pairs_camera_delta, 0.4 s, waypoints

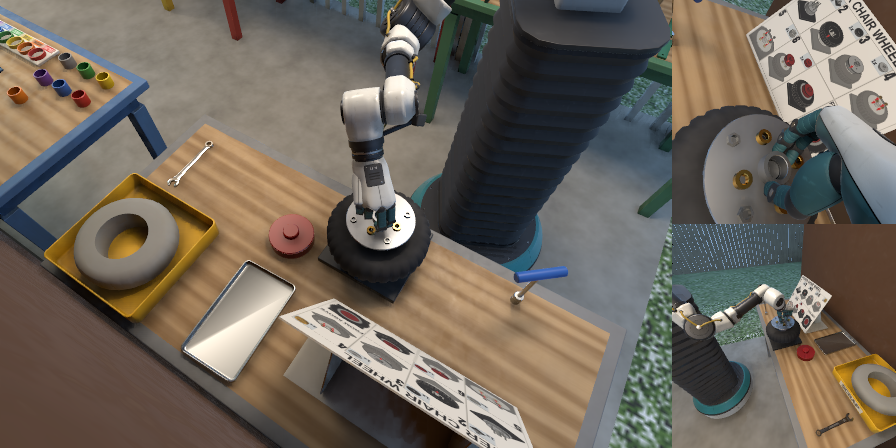R 90 -18 862, 3 52 85, 20 83 -52, 26, tips 16 25 124, 24 68 126, 6 65 125, -10 43 55, -22 42 51. Base. Camera 887, -1 -51 -86

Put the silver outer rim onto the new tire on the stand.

position x=+1 y=+1 z=+3 rotation rx=-0.1 ry=-1.3 rz=-1.2 grip=-17 thumb thumb_x=+2 thumb_y=+28 thumb_z=-9 index index_x=-2 index_y=-17 index_z=-5 middle middle_x=+0 middle_y=-12 middle_z=-5 ring ring_x=+0 ring_y=+0 ring_z=+0 little little_x=+0 little_y=+0 little_z=+0 | base forward=+0 left=+0 turn_left=+0.0
